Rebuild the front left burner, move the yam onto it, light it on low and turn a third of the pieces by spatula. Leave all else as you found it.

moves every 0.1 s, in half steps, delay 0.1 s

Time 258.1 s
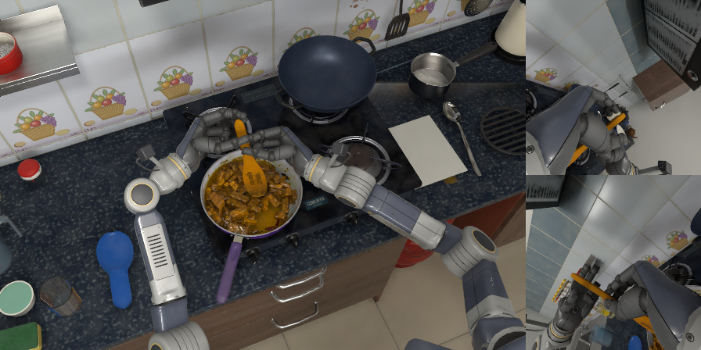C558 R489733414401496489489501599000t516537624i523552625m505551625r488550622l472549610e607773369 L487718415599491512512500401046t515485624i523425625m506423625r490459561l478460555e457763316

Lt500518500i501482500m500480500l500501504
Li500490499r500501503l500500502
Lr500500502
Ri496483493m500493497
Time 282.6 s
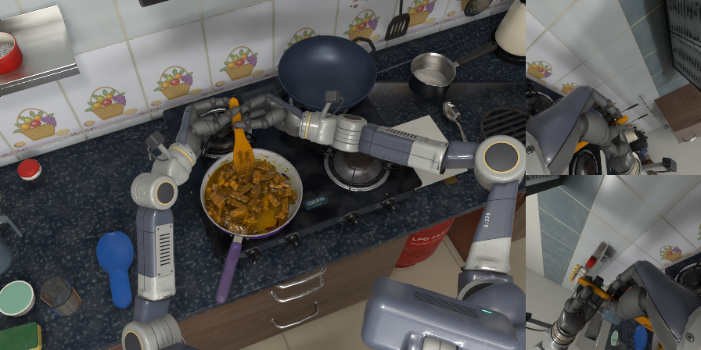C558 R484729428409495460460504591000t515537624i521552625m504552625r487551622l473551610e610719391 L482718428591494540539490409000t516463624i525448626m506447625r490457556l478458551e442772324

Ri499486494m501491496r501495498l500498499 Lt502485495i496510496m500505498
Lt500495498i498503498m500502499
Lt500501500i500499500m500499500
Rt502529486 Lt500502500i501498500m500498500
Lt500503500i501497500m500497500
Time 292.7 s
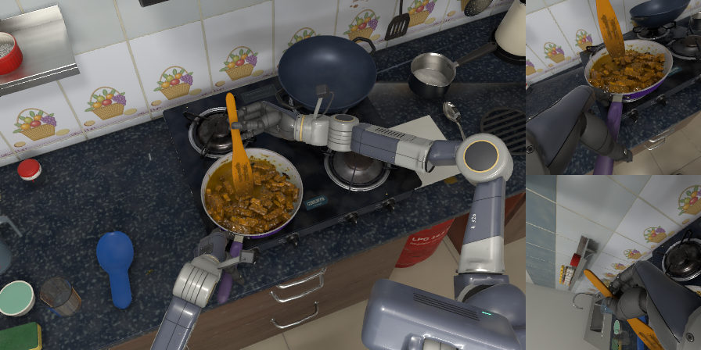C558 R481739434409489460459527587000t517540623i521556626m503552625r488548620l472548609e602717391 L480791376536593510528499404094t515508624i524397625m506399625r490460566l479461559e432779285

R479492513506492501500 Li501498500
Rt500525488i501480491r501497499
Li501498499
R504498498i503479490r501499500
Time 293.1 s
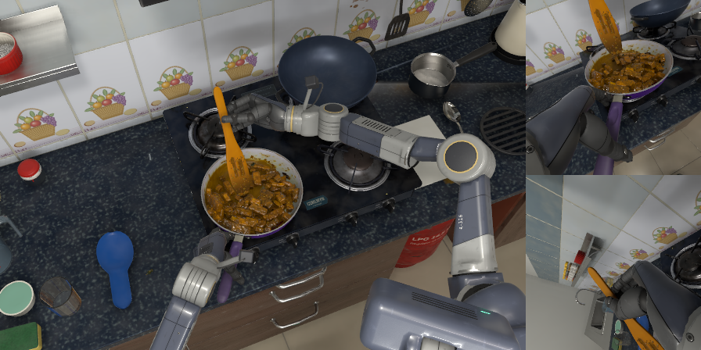C558 R477738437411490456454523586000t517540623i517556626m503551625r488547620l473548609e594717392 L479791376536593510527499404094t515508624i524398626m506399625r490460566l479461559e432779285

Li501498499
Rt499525488i501480491m502494497 Li501495498
Ri500482492
hold
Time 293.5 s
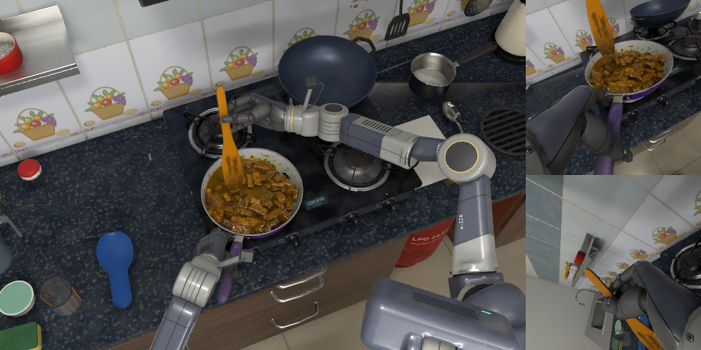C558 R477738437411489456455523586000t517540623i521555626m504552625r489549621l473548609e594717392 L479791376536593510528500404093t515508624i524399626m506399625r490460566l479461559e432779285

Rt497525488i497484494m500491496 Li501495497
Rt498527487i493489495r500494497 Li501495497
Li501495497
Ri498484493m502494497 Li501493496
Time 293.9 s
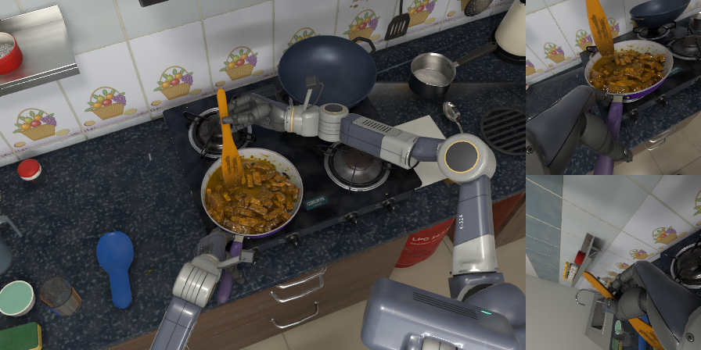C558 R477738437411489456455523586000t515539623i521555626m502552626r488549621l473548609e594717392 L480791376536593510527500404093t515508624i524399626m506399625r490460566l479461559e432779285

Rt501526488i499482492m502494497 Li501492495
Li501490495
Rm501492495 Li501492495
Ri496484493 Li501494497
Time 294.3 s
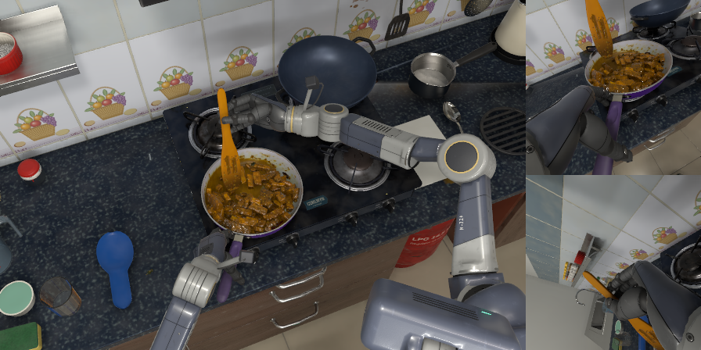C558 R477738437411490456455523586000t515539623i524554626m504552626r488550621l473548609e594717392 L480791376536593510527499404096t515508624i524395623m506399625r490460566l479461559e432779285

Li501497499
Li501499500
Li501500501
Ri499482493 Li501501501
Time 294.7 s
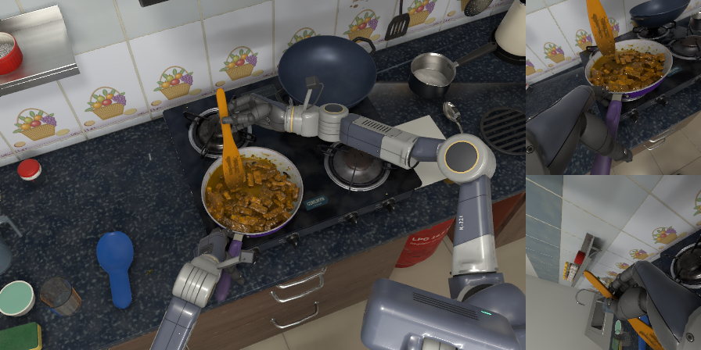C558 R477738437411490456455523586000t515539623i521555626m504552625r488549621l473548609e594717392 L480791376536593510527500404096t515507624i524394622m506399625r490460566l479461559e432779285

L502498500i501501501
Ri497484493 Li501502501
Ri493489495 Li500502502
Li500503502
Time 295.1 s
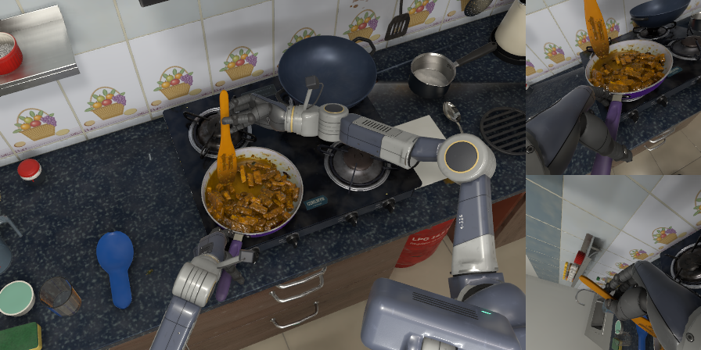C558 R477738437411490456455523586000t515537624i526552625m504552625r487551622l473548609e594717392 L479791376536593510527500404095t515507624i524395624m506399625r490460566l479461559e432779285

Rt502529487i495487494l501500500
Rt502528487i496484492 Li500504501
hold
Ri499482491
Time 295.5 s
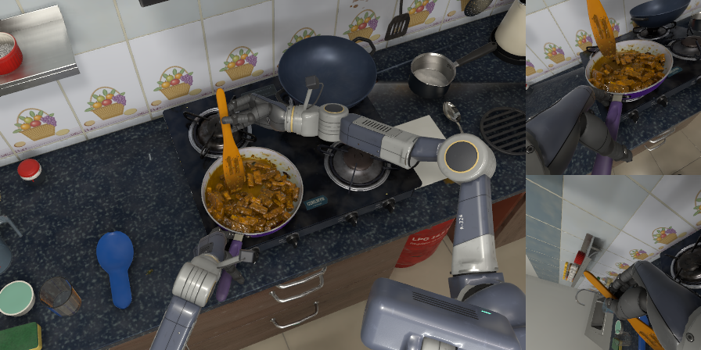C558 R477738437411489456455523586000t515539624i520555626m504552625r488549621l473548609e594717392 L479791376536593510527500404094t515507624i524398625m506399625r490460566l479461559e432779285

Li500502500
hold
Li500502500
hold
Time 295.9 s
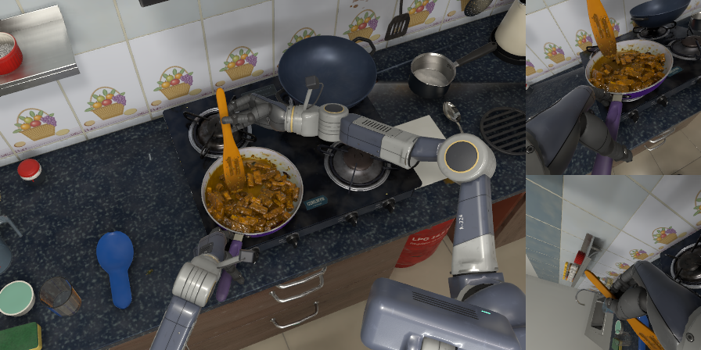C558 R477738437411490456455523586000t515539624i518555625m504552625r488548621l473548609e594717392 L479791376536593510527500404093t515507624i523399625m506399625r490460566l479461559e432779285

hold
hold
Li501501501
hold
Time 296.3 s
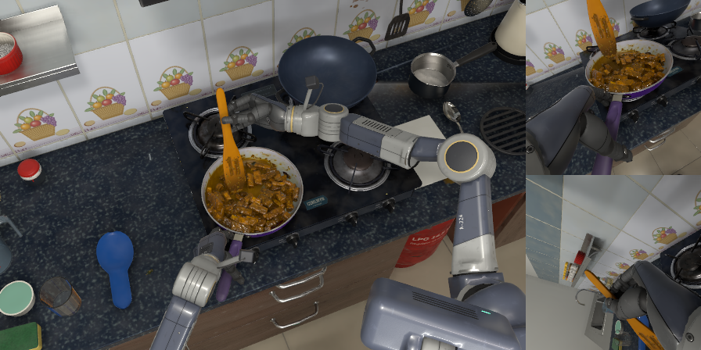C558 R477738437411490456455523586000t515539624i518555625m504552625r488548620l473548609e594717392 L479791376536593510527500404093t515507624i523399625m506399625r490460566l479461559e432779285

Ri501481492r501498499l499500500
hold
Rt500527487i499483492
Ri495488495
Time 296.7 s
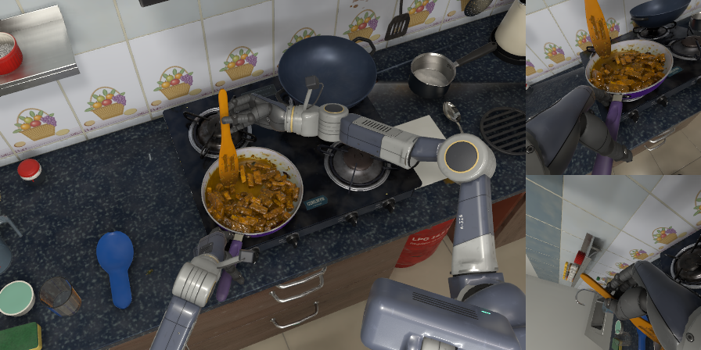C558 R477738437411490456455523586000t516537624i526552625m504552625r488551622l473548609e594717392 L479791376536593510528500404093t515507624i524399626m506399625r490460566l479461559e432779285

Ri496487494
Rt502528487i501483492r500497499
Li501502500
Rt502528487i497485494m500492497
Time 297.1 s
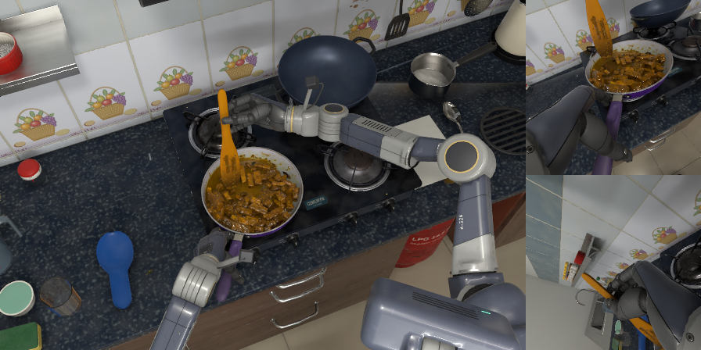C558 R477738437411490456455523586000t514538624i526552625m504552625r488551622l472548609e594717392 L479791376536593510528500404093t515507624i524399626m506399625r490460566l479461559e432779285

Ri493491496m500493497r501494497l501500500
hold
Rt504529487i496486494r501494497
Rt504527487i497483492r501496498 Li500501501
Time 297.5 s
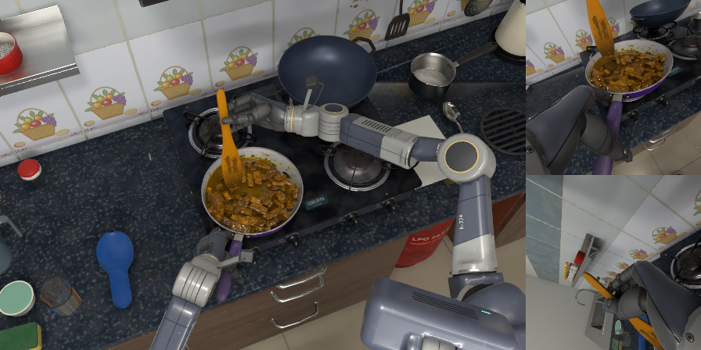C558 R477738437411490456455523586000t514539624i522555626m503552626r488550621l473548609e594717392 L479791376536593510528500404093t515507624i524399625m506399625r490460566l479461559e432779285

hold
hold
Ri500481491r500497499
hold
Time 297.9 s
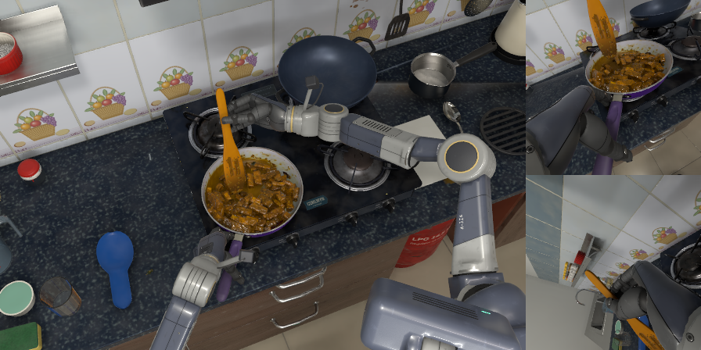C558 R477738437411490456455523586000t515539623i518555626m503552625r489549621l473548609e594717392 L479791376536593510528500404093t515507624i524399626m506399625r490460566l479461559e432779285

Li500502500
Rt500528487i494486494r501495497
hold
Li501501499
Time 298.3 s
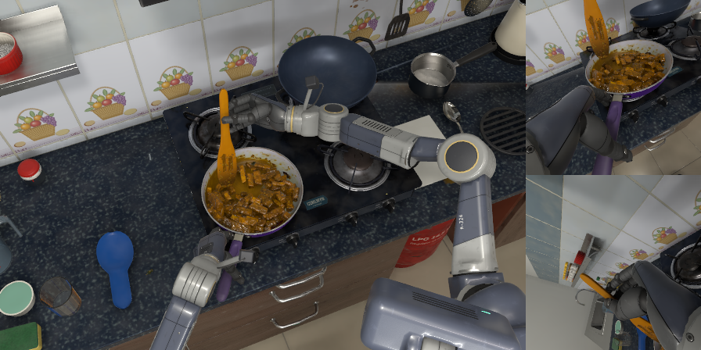C558 R477738437411490456455523586000t516538624i523554625m503552625r488550621l473548609e594717392 L479791376536593510527500404093t515507624i523400626m506399625r490460566l479461559e432779285

Ri499481491r500498499
hold
hold
Li501500501
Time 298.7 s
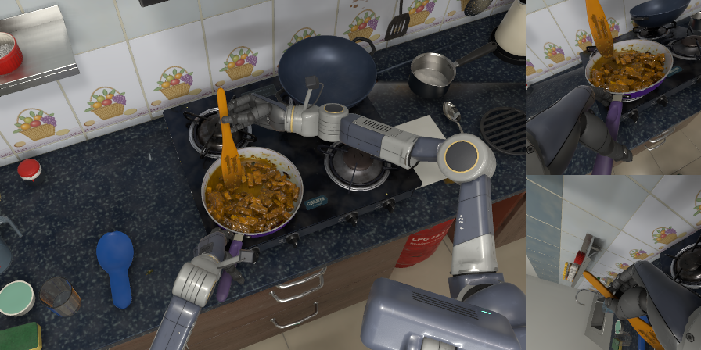C558 R477738437411490456455523586000t516539624i522554626m503552626r488550621l473548609e594717392 L479791376536593510527499404093t515507624i524400625m506399625r490460566l479461559e432779285

Rt501526488i497483492r501496498
Li501500501
Ri499482492
Ri503480491r500499500
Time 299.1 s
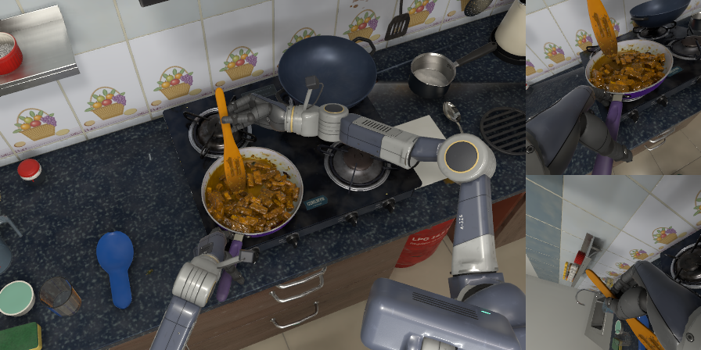C558 R477738437411490456455523586000t515540623i516555625m503552625r488549620l473548609e594717392 L479791376536593510528500404093t515508624i524399625m506399625r490460566l479461559e432779285

hold
hold
Rt499526487i497483492r500497498
Rt498527487i496485493m501492496r501496498
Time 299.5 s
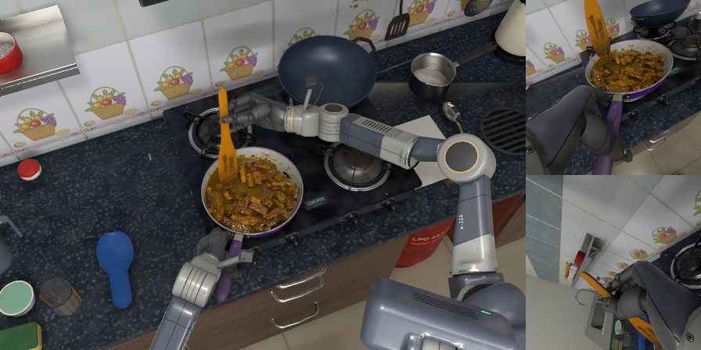C558 R477738437411490456455523586000t517539624i524553625m503552626r488551622l473548609e594717392 L479791376536593510528500404093t515508624i524399626m506399625r490460566l479461559e432779285

hold
Rt499525488i500481491r500498499
hold
Ri497483492
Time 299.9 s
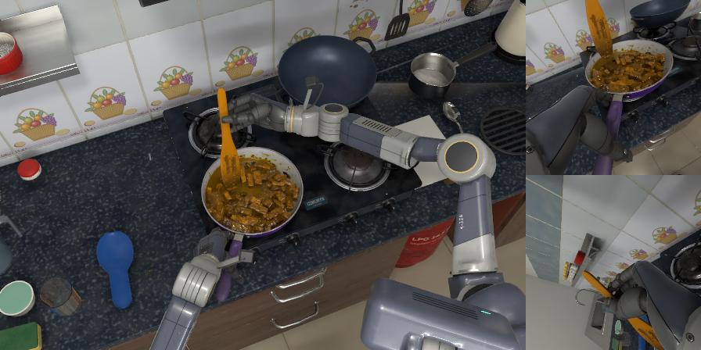C558 R477738437411490456455523586000t516538624i525553625m503552626r488551621l473548609e594717392 L479791376536593510528500404093t515508624i524399626m506399625r490460566l479461559e432779285

Rt499528487i494487494r501495498
hold
Rt502527487i498484493
hold
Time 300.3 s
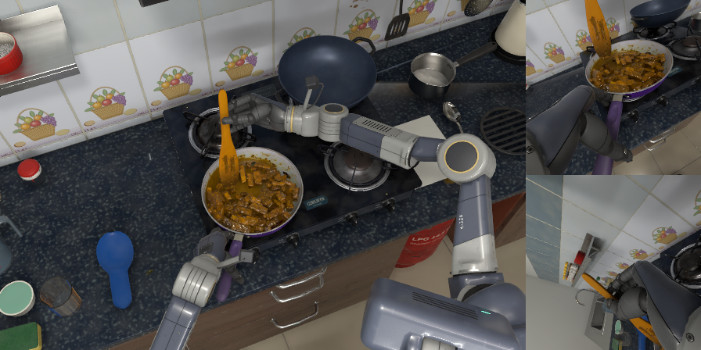C558 R477738437411490456455523586000t514538624i522554625m503552626r488551621l473548609e594717392 L479791376536593510528500404093t515508624i524399626m506399625r490460566l479461559e432779285

hold
hold
hold
hold
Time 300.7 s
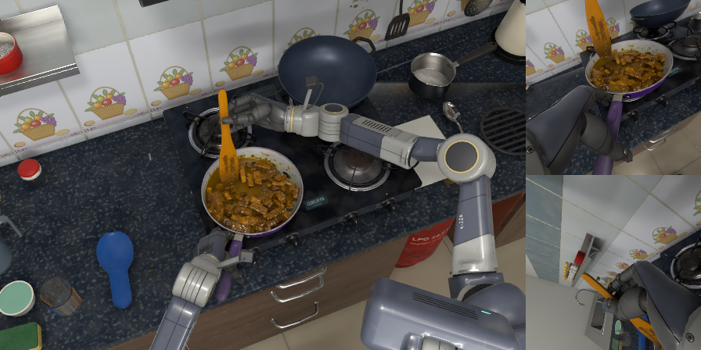C558 R477738437411490456455523586000t514538624i522554625m503552626r488551621l473548609e594717392 L479791376536593510528500404093t515508624i524399626m506399625r490460566l479461559e432779285

hold
hold
hold
hold
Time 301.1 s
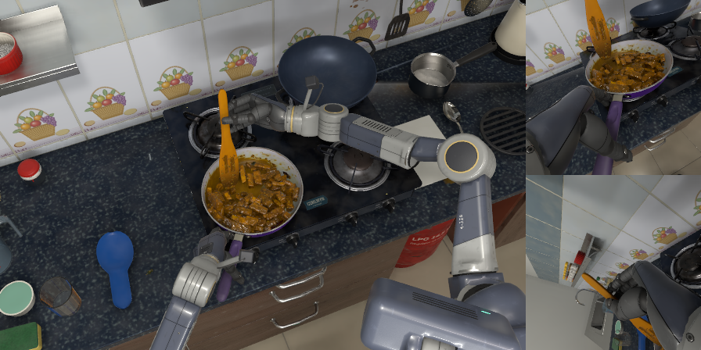C558 R477738437411490456455523586000t514538624i522554625m503552626r488551621l473548609e594717392 L479791376536593510528500404093t515508624i524399626m506399625r490460566l479461559e432779285

hold
hold
Li500500499
hold
